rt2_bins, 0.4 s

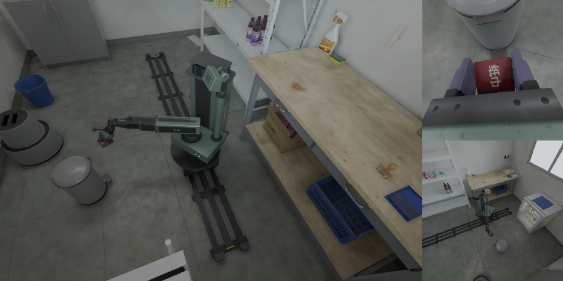R 491 -499 440, 74 -14 -66, -19 -98 0, 54. Base. Camera 836 638 1697, -53 -31 -79, -55 83 5

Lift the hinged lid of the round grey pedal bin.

0 128 128 96 128 128 128 136 128 128 128
